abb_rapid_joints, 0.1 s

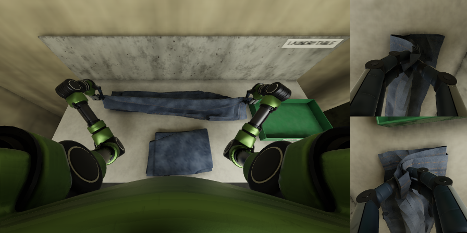R joints 36 16 106 26 -82 150, 549 -483 118, 13 0 -99, -99 0 -13, 2, tips 0 -14 145, 12 4 146, -12 4 146. L joints 36 19 104 28 -80 150, 570 494 136, 19 -1 -98, 98 0 19, 0, tips 0 9 144, 12 -4 147, -12 -5 147. Torso joints 609. Base. Head 0 63. Camera 97 0 775, 45 0 -89, 0 -100 0
T_ROB_R: MoveAbsJ [35.6,16.4,105.6,25.8,-81.6,150.3], vmax, fine, tool0;
T_ROB_R: g_MoveTo 1.6;
T_ROB_R: Set_thumb [0.0,-14.5,145.0];
T_ROB_R: Set_index [11.5,4.1,145.8];
T_ROB_R: Set_middle [-11.5,4.4,146.1];
T_ROB_L: MoveAbsJ [36.1,18.9,104.1,28.1,-79.6,149.8], vmax, fine, tool0;
T_ROB_L: g_MoveTo 0.0;
T_ROB_L: Set_thumb [0.0,8.6,144.5];
T_ROB_L: Set_index [11.5,-4.4,146.5];
T_ROB_L: Set_middle [-11.5,-5.3,147.2];
Set_torso [609.3];
Set_base [0.0,0.0,0.0];
Set_head [0.1,63.0];

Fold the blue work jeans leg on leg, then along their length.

T_ROB_R: MoveAbsJ [33.1,19.7,99.3,21.9,-81.8,151.0], vmax, fine, tool0;
T_ROB_R: g_MoveTo 0.0;
T_ROB_R: Set_thumb [0.0,11.2,131.6];
T_ROB_R: Set_index [11.5,-13.9,136.7];
T_ROB_R: Set_middle [-11.5,-14.6,136.1];
T_ROB_L: MoveAbsJ [33.0,23.4,95.3,23.8,-78.4,150.5], vmax, fine, tool0;
T_ROB_L: Set_thumb [0.0,-15.5,130.6];
T_ROB_L: Set_index [11.5,15.6,135.9];
T_ROB_L: Set_middle [-11.5,15.9,135.6];
Set_base [0.1,0.0,0.0];
